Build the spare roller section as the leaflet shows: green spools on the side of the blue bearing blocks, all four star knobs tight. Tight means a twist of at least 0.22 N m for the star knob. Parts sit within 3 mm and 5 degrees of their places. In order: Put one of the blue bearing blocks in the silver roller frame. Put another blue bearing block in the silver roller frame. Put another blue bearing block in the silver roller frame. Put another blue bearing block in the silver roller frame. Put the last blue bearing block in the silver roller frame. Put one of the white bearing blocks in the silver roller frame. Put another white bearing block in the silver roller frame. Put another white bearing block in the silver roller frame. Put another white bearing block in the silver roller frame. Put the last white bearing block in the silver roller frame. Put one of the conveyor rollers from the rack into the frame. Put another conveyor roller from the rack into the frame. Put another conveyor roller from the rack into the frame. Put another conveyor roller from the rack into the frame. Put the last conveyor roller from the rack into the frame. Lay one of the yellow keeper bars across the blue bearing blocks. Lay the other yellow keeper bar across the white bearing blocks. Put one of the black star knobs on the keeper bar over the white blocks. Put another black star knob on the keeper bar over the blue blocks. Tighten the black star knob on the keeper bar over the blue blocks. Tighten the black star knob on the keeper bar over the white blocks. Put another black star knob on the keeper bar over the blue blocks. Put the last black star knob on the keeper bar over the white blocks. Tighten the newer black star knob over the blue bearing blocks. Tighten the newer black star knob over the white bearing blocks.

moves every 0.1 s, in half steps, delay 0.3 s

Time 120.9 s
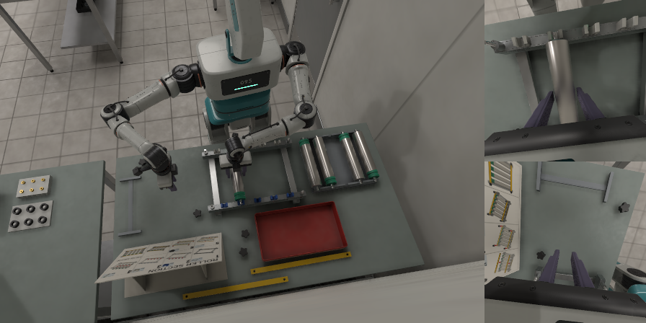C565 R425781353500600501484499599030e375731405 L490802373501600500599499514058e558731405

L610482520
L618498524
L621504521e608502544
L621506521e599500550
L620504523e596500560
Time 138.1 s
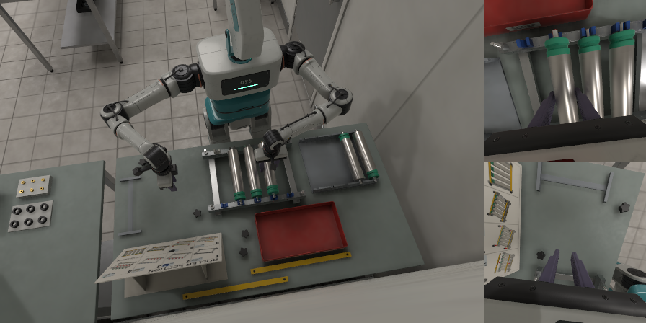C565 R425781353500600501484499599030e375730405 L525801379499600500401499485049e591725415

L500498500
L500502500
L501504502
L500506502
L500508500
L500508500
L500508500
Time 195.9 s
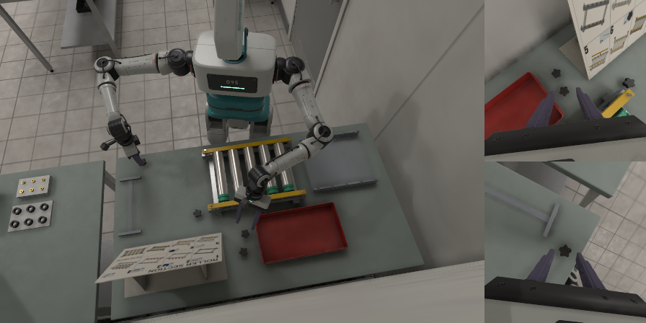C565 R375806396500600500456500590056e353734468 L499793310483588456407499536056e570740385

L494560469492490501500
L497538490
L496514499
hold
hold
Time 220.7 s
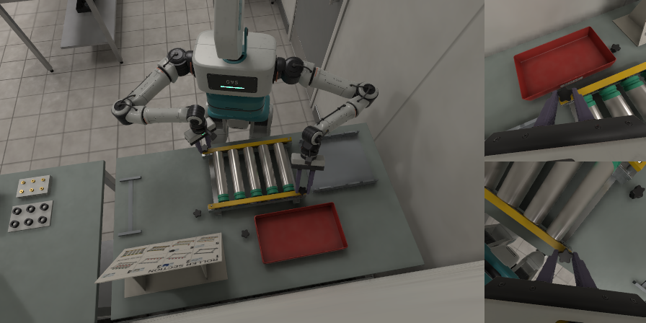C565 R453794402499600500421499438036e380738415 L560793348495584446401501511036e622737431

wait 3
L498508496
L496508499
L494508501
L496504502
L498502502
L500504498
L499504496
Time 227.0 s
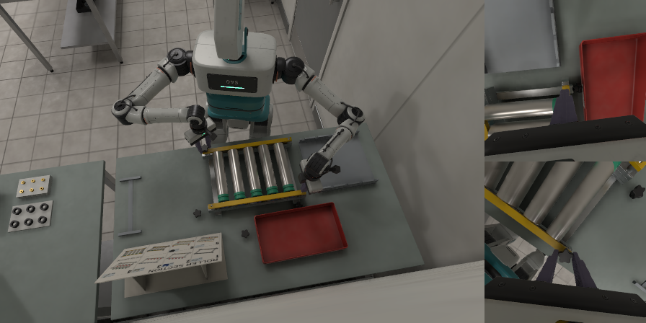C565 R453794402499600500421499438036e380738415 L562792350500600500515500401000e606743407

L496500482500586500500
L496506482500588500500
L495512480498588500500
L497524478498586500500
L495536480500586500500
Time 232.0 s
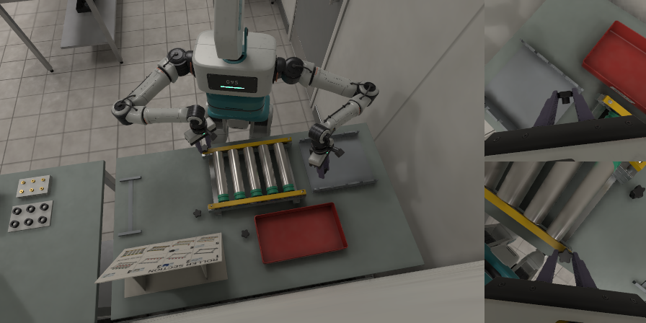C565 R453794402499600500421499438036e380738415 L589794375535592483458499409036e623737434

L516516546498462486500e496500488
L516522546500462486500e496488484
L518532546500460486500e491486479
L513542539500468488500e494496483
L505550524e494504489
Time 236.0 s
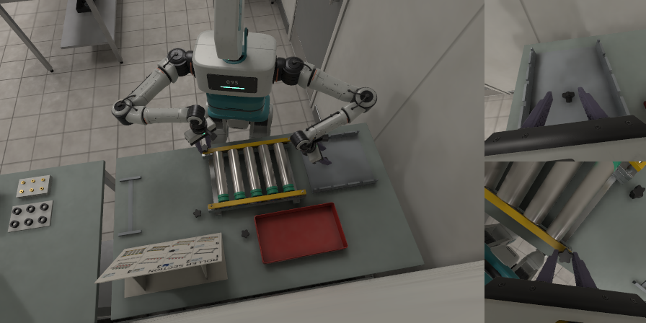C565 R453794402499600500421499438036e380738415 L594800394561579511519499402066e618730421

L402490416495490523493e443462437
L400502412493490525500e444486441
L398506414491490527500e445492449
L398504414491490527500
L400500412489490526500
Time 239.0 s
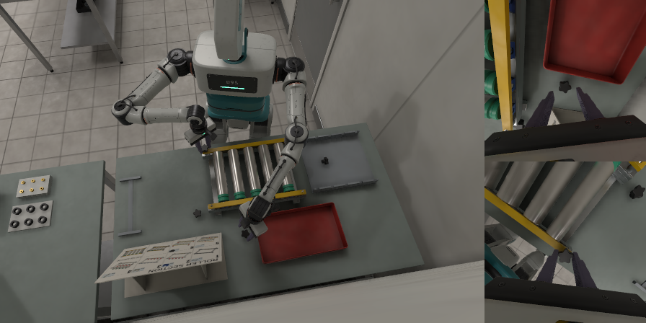C565 R453794402499600500421499438036e380738415 L498807308481597487552499414057e548735382

L500526500
L500508500
hold
L500500500500500500460
L500500500500500500460
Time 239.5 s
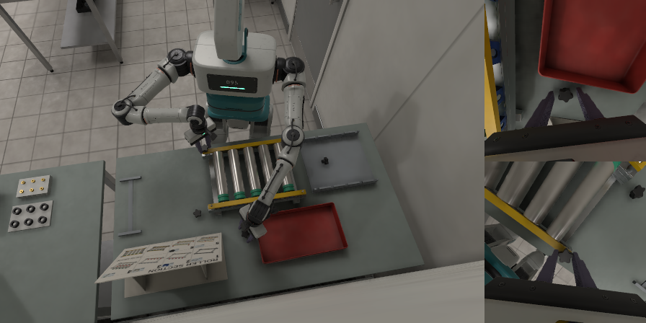C565 R453794402499600500421499438036e380738415 L498817308481597488551499414057e545741382

L500500500500500500460
hold
L500500500500500500460
L500500500500500500490
L500500500500500500490
L500500500500500500490
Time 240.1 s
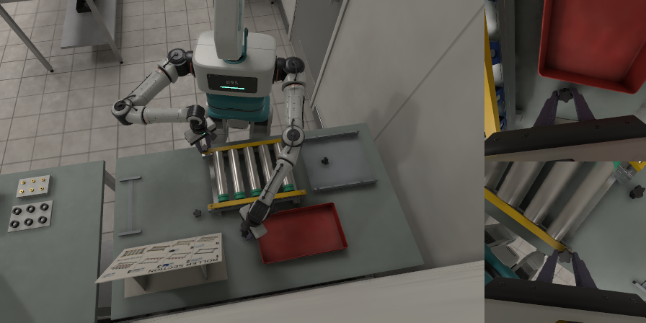C565 R453794402499600500421499438036e380738415 L499817308481597488552499414036e545741382

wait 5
L502474502
L506446503e528462496
L522420513
L540408527502502500500
L555406537502504500500
L564416544502504500500
L577434549502504500500
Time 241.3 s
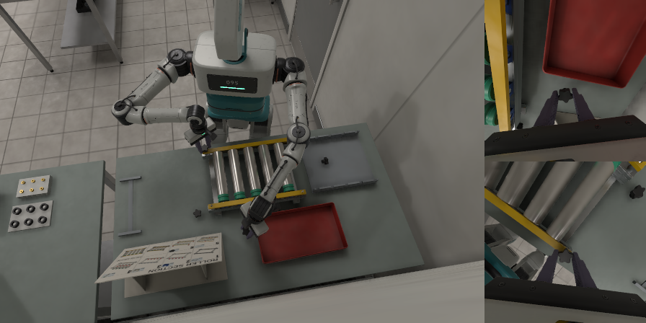C565 R453794402499600500421499438036e380738415 L501807309481597487552498414036e552734382

L588452555502506502500e603472535
L595474562502506502500
L597490566502506500500
L600498568
L602500568504504499500
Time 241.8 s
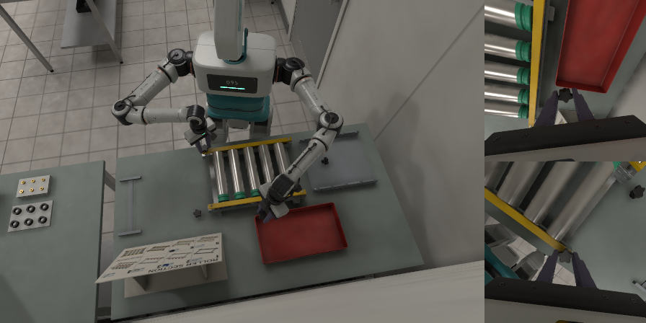C565 R453794402499600500421499438036e380738415 L522786323480597487548498412036e586722391

L603500567502506500500
L601500566502506500500e577504581
L588504557502506498500
L568512544
L542528525502502500500
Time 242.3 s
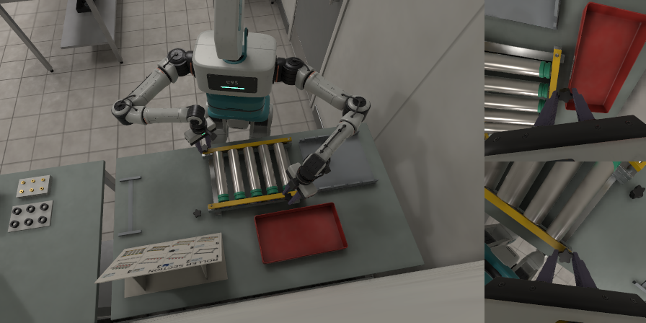C565 R453794402499600500421499438036e380738415 L549785342480597488544498410036e611724411

L519536510
L506526501
hold
hold
hold
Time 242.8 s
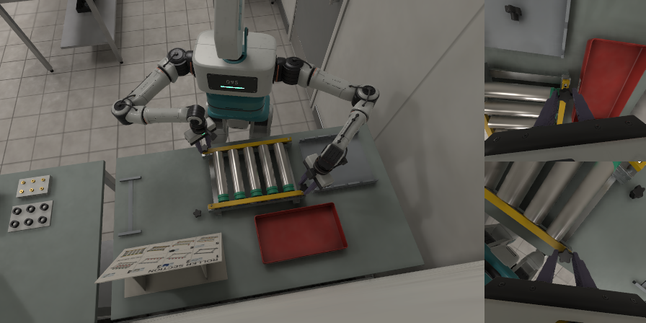C565 R453794402499600500421499438036e380738415 L561791350479597490541499409036e617727419

L502502498
L504506498
L504510498
L502512500
L500510502
L500508502
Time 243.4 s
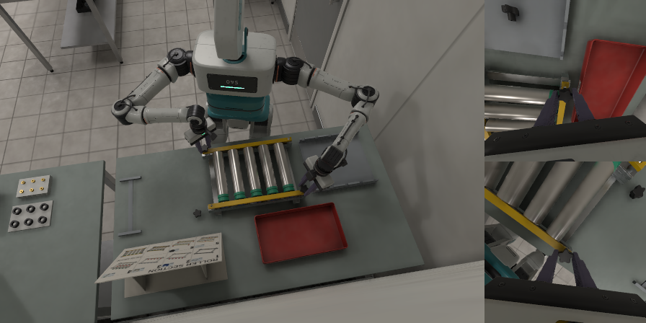C565 R453794402499600500421499438036e380738415 L562792349480597490542499409036e617727419

hold
L500504498
hold
hold
L500500500
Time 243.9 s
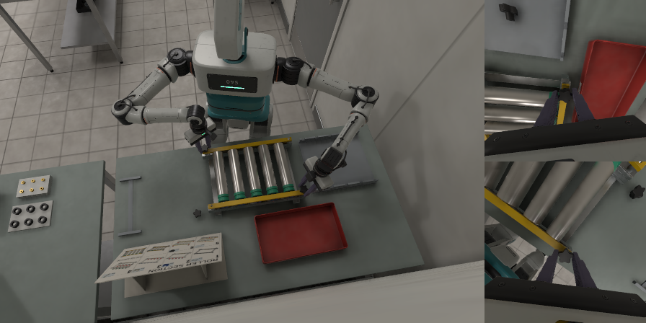C565 R453794402499600500421499438036e380738415 L562794350480597490541499409036e617728419

hold
hold
hold
L500500500500500500514
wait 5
L500500500501500496500
L502500500506500485500
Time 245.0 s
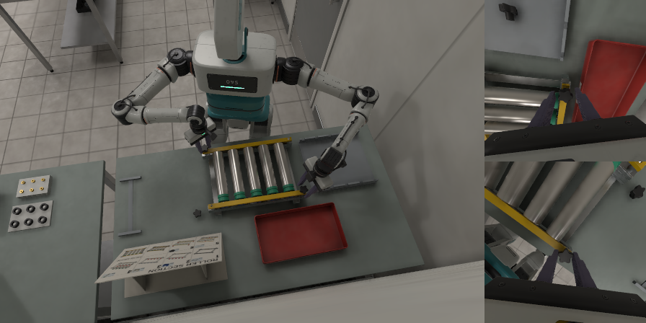C565 R453794402499600500421499438036e380738415 L562794350480597490542499409050e617728419

L502498498511500476500
L500496498513500472500
L500494500511500474500
hold
hold
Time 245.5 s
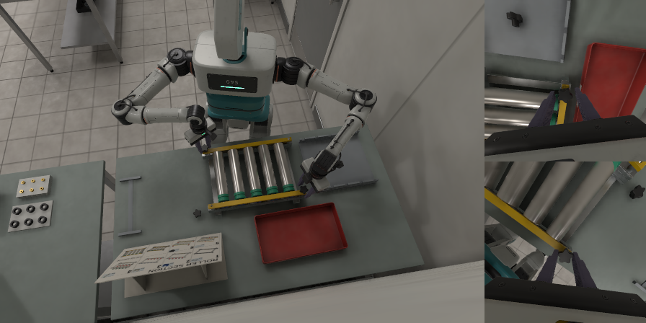C565 R453794402499600500421499438036e380738415 L562794349492600495541499409050e613726414

hold
L500500500500500500460
L500500500500500500460
L500500500500500500460
L500500500500500500461
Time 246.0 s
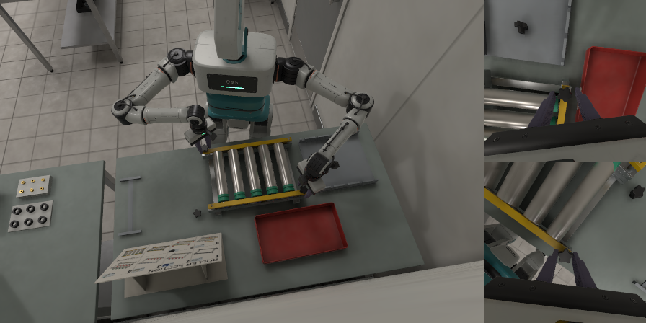C565 R453794402499600500421499438036e380738415 L562793349500600499541499409050e609725409

hold
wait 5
R500500500500544500500 L500500500500548500500
R500500500500588500500 L500502500500594500500
R500500500500604500500 L500502500500612500500e500500500
R500500500500604498500 L502502498500614500500
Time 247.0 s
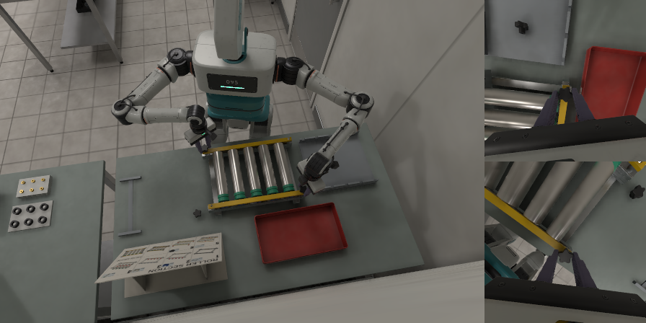C565 R453794402499600500419499442036e380738415 L562793350500600499537499407036e609725409

R502500500500606498500 L502500498500614500500
R502500500500606498500 L502500498500612500500e500500500
R502500502500606498500 L502500498500612500500
R502500502500604498500 L502500498500614500500
R502500502500604498500 L502500498500614500500e498498498
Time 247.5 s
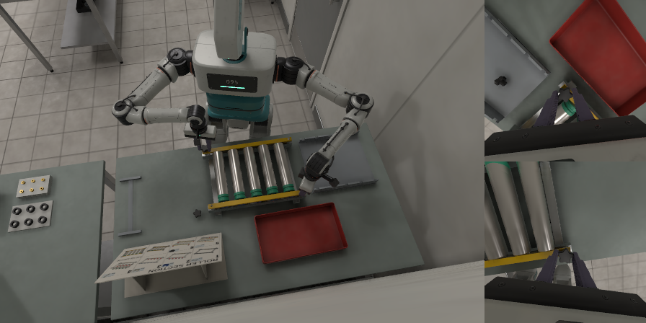C565 R453794402500600500406500535036e381738415 L562793350499600500438499422036e609725409

R502500500500606498500e494498503 L502500498500614500500
R502500500500606498500 L502500498500614500500
R502500502500606498500 L500500498500612500500
R502500502498604498500 L500500498500612500500
R502500500498604498500 L500500498500614500500
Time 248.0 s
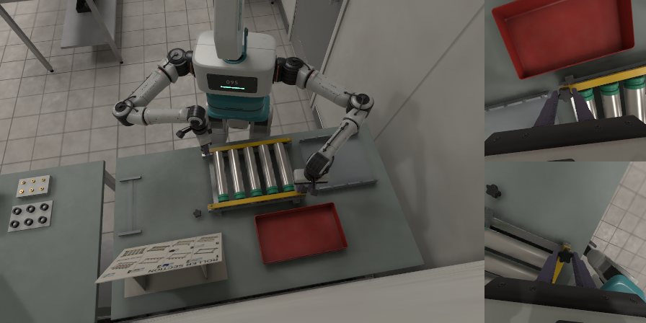C565 R454794402500600500478500598036e381738414 L562793351499600501402499518036e609725409

R502500500498606498500 L500500498498614500500e500500500
R502500500498606498500 L500500498500614500500
R502500500498604498500e500494500 L500500498500614500500
R502500500500604498500 L502502498500614502500e500500500
R502500500500606498500 L502502500500614502500
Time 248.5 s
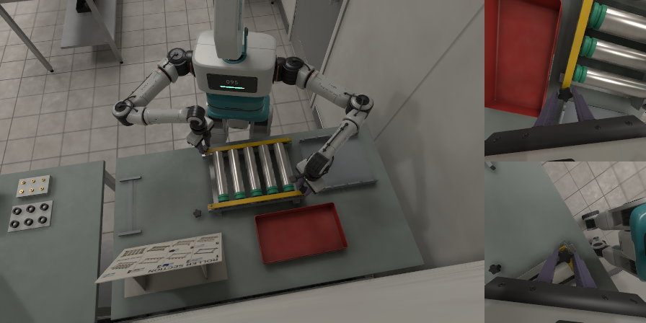C565 R454794402501600499570500571036e380739415 L563794351500600501468499595036e609726409

R502500500500606500500 L502502500500612500500
R502500500500606498500 L502502500500612500500
R502500500500606498500 L500502500500614500500e502498504
R502500500500604500500 L500502500500614500500
R502500500500604498500 L500502500500614500500
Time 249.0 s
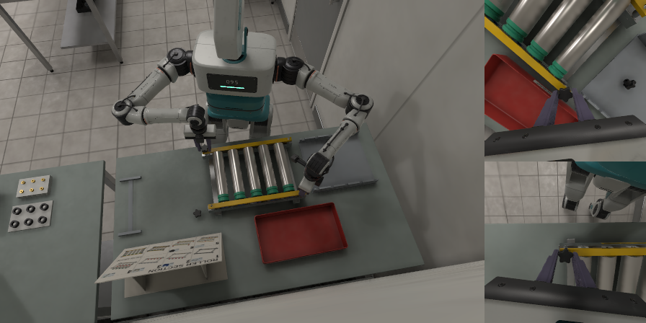C565 R454794401500600499599500490036e380739415 L563794350501600501560499580036e609727409

R502500500500606498500 L502502500500614500500
R502500500500600500514 L502502500500606500514e500498500
R502500498498562500512 L502502500500566500511
L502502500500524500500
R500500500500502498500
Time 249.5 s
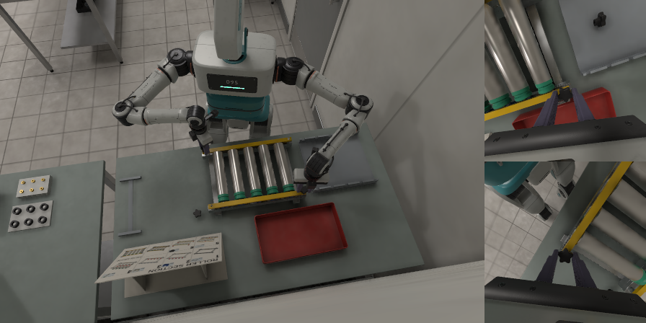C565 R453794401499600499546500411036e381740415 L562794349501600500599499486036e609727409

R500500500500492498500 L500498500500492500500
R500500502500452500500 L498498500500450500500
R502500502500408502500 L498500498500406500500
R500500500500388502500 L498502498500388500500e498494498
R500498500500384500500 L500500500500386500500
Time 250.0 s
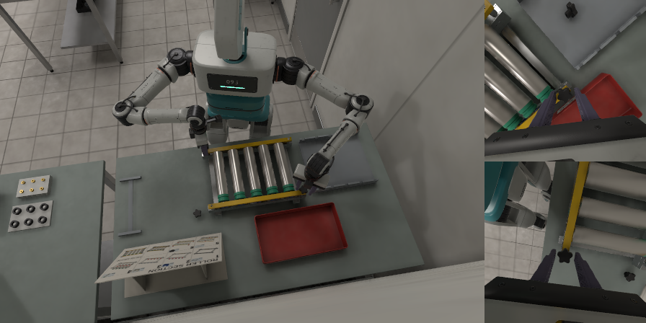C565 R453794401499600499526499404048e381740415 L563794349501600500593499464047e609727409

R500498500500384500500 L500498500500384500500
R500500500500384500500 L500500500500384500500
R500502500500384500500 L500502500500384500500e500498500
R500500500500384500500 L500500500500384500500
R500500500500384500500 L500500500500384500500
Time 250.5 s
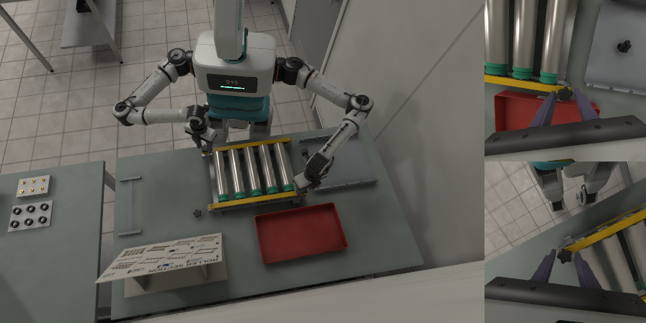C565 R454794401500600498594500465048e381739415 L563794350501600500584499554047e609727409

R500500500500386500500e498494500 L500500500500384500500e500496498
R500500500500386500500 L500500500500384500500
R500500500500384500500 L500498500500386500500
R500500500500384500500 L500500502500386500500
R500500500498384500500 L500500500500384500500e498492498
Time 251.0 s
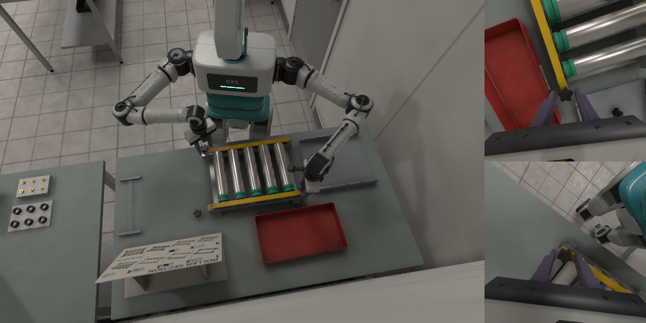C565 R454794402501600499567500575048e380739415 L563794350500600500479500598047e609726409

R500500500498384500500 L500500500500384500500
R498500500500384502500 L500498500500384500500
R498500500500384502500 L500502500500384502500
R500500500500384500500 L500502500500384502500e500498500
R500500500500386500500 L500500500500384500500
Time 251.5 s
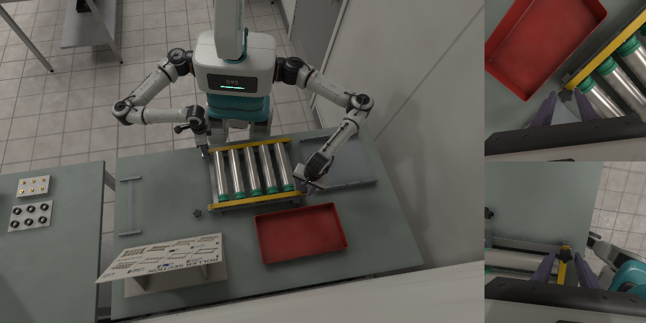C565 R454794402501600500474501597048e380739415 L562794350500600500407500537047e609725409

R500500500500386502500 L500498500500386500500
R500500500500384502500e502492498 L500500500500386500500e498496500
R500500500500384500500 L502500500500384500500
R500500500500384500500 L500500500500384502500
R500500500500384502460 L500500502500384502460e502494504
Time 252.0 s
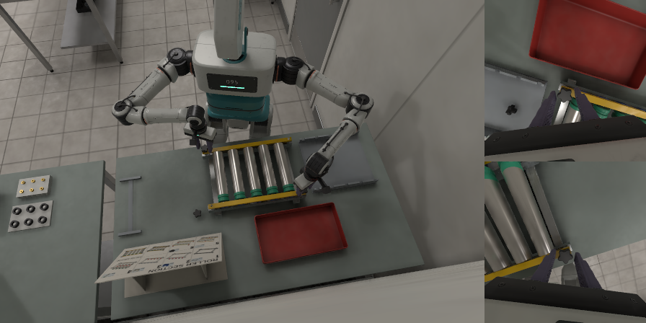C565 R453794402500600501401500511048e380738415 L562794350500600499432499427047e609725409

R502500498500384502460 L500500502500384500460
R500500500500392500460 L500498500500392500460
R502500502500432498464 L498500500500434500500
L500500498498476500464
hold
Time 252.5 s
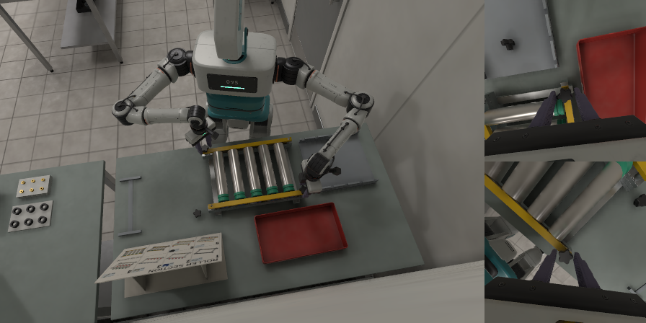C565 R453794402498600500436499423036e381738414 L562794350500600499524499403047e609724409

R502500502500500500500
hold
hold
hold
hold
R502500502500550500500 L500500498498550500500
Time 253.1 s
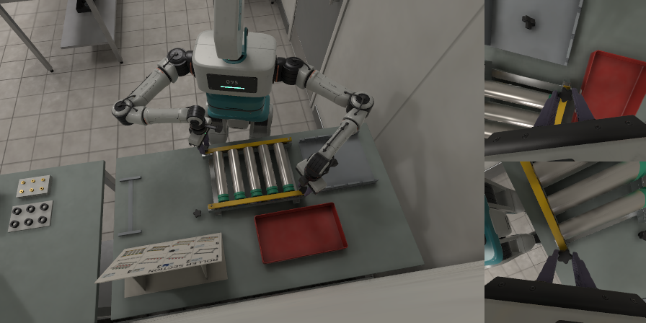C565 R453794401499600500462499407035e380738415 L562794350500600500552500414035e609725409

R502500502500598500500 L500500498498598500500
R502502502500616500500 L500500498498616500500e500498500
R502502502500618500500 L500500498498616500500
R502502502500618498500e496496502 L500500498498616500500
R502502502500618498500 L500500498500616500500
R502502502500620500500 L500500498500616500500
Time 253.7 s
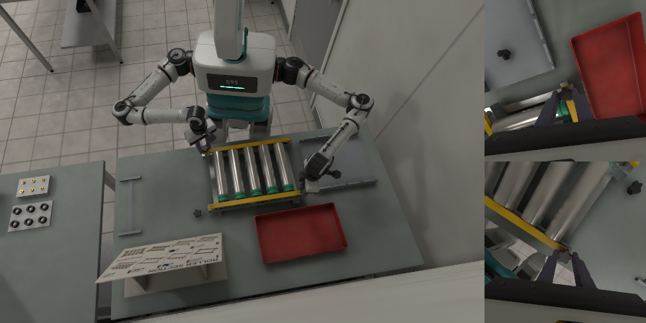C565 R453794402499600500412499452035e381739415 L562794350500600500485500401035e609725409

R502502502500618498500 L500500498500616502500e502496504
R502500502500618498500 L500502500500616502500
R502500500500618498500 L500502498500616500500
R502500500500616498500 L500502498500616500500
R502500500500616498500 L500502498500616500500
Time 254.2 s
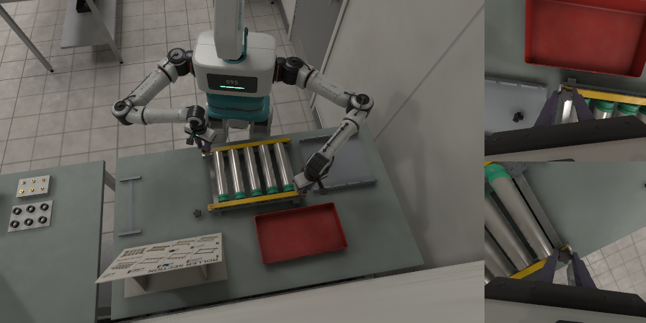C565 R453794402500600501424499565035e380739415 L562794350500600500402500478035e609725409

R502502500500616498500e498496502 L500502498500616500500e500500500
R502502498498616498500 L500502498500616500500
R502502498498616498500 L500500498500616500500
R502502498500616498500 L500500498500616500500e500500500
R502502498500616500500 L500500498500616500500
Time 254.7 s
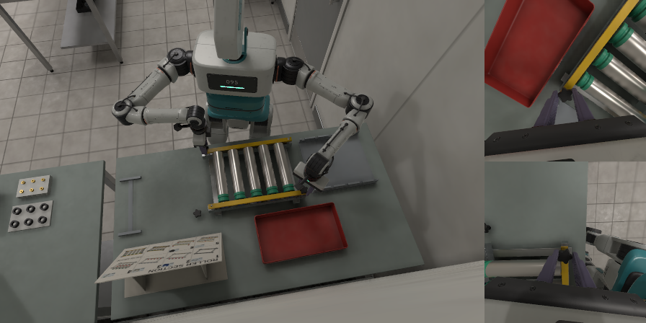C565 R454794402501600500524500597035e380738415 L563794350500600501436500577035e609726409

R500502498500616500500 L500502498500614500500
R500502498500616498500 L500502498500614500500e498498498
R500500498500616500500 L500502498500616500500
R500500498500618500500 L500502498500616500500
R500500498500618500500 L500502498500616500500
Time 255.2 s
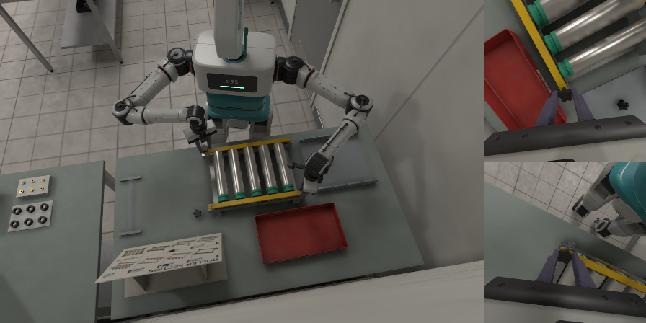C565 R454794402501600499594500534035e380739415 L563794350500600500528500596035e609727409

R500500498500616500500e498496500 L500502498500616498500e498496498
R498500500500616500500 L499502496500616498500
R498500500500616500500 L499502496500616500500
R500500500500608500514 L499502496500608500514
R500500500500566500512 L499500496498568500512
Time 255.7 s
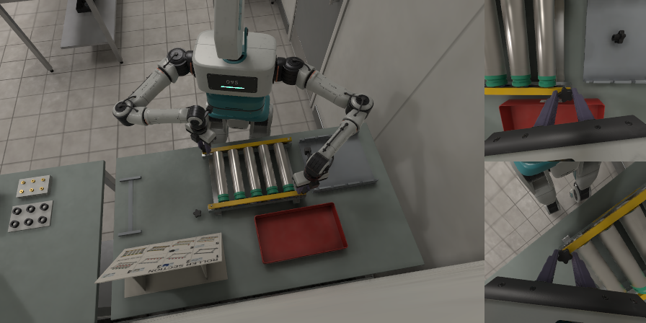C565 R453794401499600499565500424035e381740415 L562794350501600500600499508035e609727409

R500500500500524500500 L498500496498524500500
hold
R500500500498492500500 L500502500500492500500
R500500502498450500500 L502500500500452500500e498492498
R500498502500408500500 L504500499500408500500
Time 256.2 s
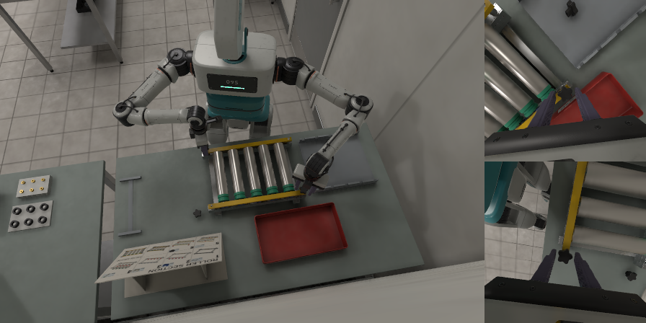C565 R453794401499600500518500402047e381740414 L562794349500600499590499457047e609728409

R500498500500388500500 L502500500500388500500
R500500498500384500500 L502500500500384500500
R500502500500384500500e498492500 L500500500500384500500e502492498
R500500500500384500500 L500502500500384500500
R500500500500384500500 L500500500500384500500
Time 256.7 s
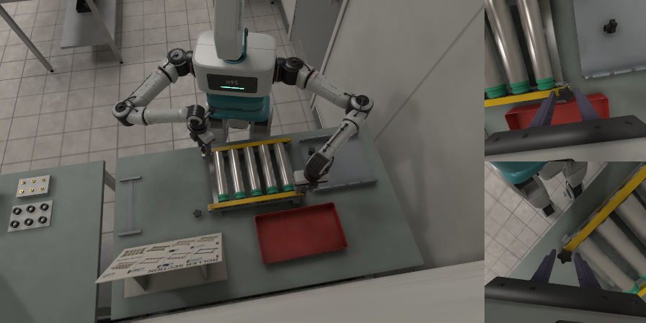C565 R454794401500600498583499444047e380740415 L563794349501600500594499534047e609727409

R500500500500384500500 L500500500500384500500
R500500500500384500500 L500500500500384500500
R500502500498384500500 L500500502500384500500e500496500
R500502500498386500500 L500500500500384500500
R498500500500386500500 L500500500500384500500
